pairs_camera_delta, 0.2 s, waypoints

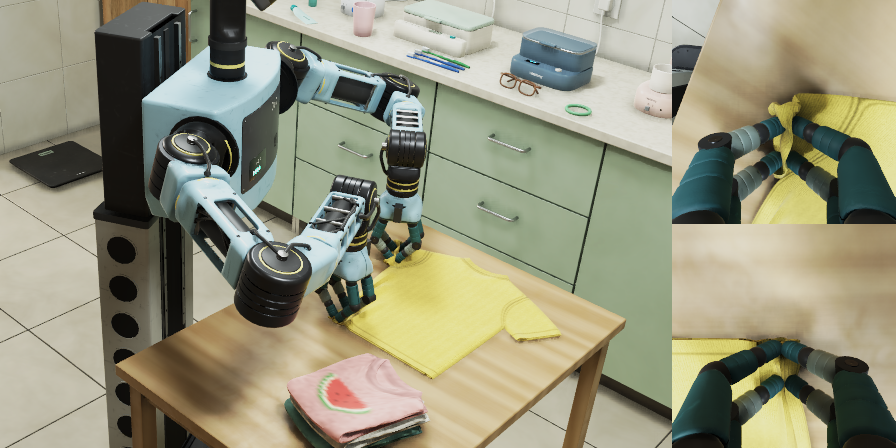R 12 149 1680, -7 87 49, -74 -37 56, 0, tips 19 -9 128, 19 5 127, -19 8 128, -19 -8 128. L 114 54 1863, -6 87 49, 98 14 -12, 0, tips 19 10 128, 19 -6 126, -19 -8 127, -19 8 128. Base. Camera 1766, 7 -87 -49

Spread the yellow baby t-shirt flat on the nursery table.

R: position x=+3 y=+3 z=-1 rotation rx=-0.1 ry=+0.1 rz=+0.1 thumb thumb_x=+0 thumb_y=+22 thumb_z=-13 index index_x=+0 index_y=-31 index_z=-23 middle middle_x=+0 middle_y=-34 middle_z=-25 ring ring_x=+0 ring_y=+33 ring_z=-25 | L: position x=+4 y=+3 z=+1 rotation rx=+0.0 ry=-0.1 rz=+0.0 grip=-1 thumb thumb_x=+0 thumb_y=-23 thumb_z=-13 index index_x=+0 index_y=+30 index_z=-22 middle middle_x=+0 middle_y=+32 middle_z=-24 ring ring_x=+0 ring_y=-32 ring_z=-24 | base forward=+0 left=+0 turn_left=+0.0
